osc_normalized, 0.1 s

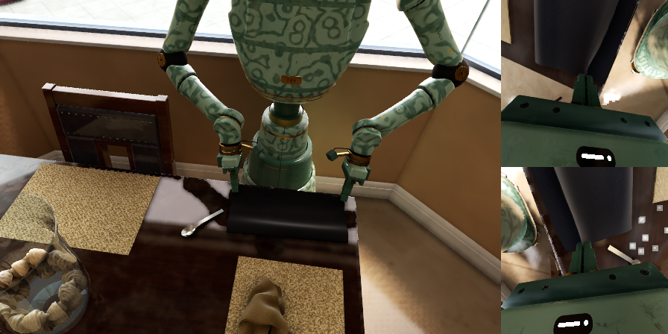R 342 -140 795, 40 13 -91, 91 1 41, 2. L 333 202 794, 40 -13 -91, -92 -2 -40, 2. Camera 1027 -29 1670, -66 -6 -75, -11 99 2

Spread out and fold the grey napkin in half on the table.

[-0.052, -0.003, -0.010, 0.013, -0.002, -0.001, 0.70, -0.052, -0.003, -0.009, 0.000, 0.000, 0.000, 0.79]
